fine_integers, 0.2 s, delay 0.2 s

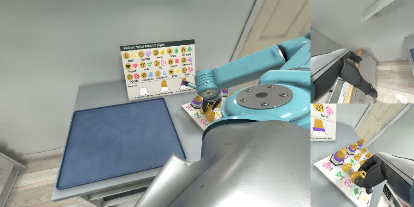R 177 -549 934, 0 -1 -100, -31 -95 1, 22, tips 15 27 124, 22 64 126, 4 65 126. L 521 226 1426, 0 0 -100, -100 0 0, 96, tips 15 12 123, 21 -106 124, 4 -106 125. Base. Head -52 46. Camera 104 -63 1405, 43 -55 -72, -79 -62 0
17732,-54941,93368,30972,-4923,37,2204,1534,2743,12421,2154,6430,12582,401,6464,12575,52061,22575,142627,22190,-22204,-43,9600,1517,1197,12310,2120,-10566,12424,411,-10619,12530,0,0,0,-9073,8032

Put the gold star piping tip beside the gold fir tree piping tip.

9135,-54288,93511,30448,-7909,-37,730,1610,3918,12098,2088,5573,12352,424,6024,12431,52046,22577,142640,22193,-22208,-44,9600,1517,1197,12310,2120,-10566,12424,411,-10619,12530,3,5,0,-9068,8032
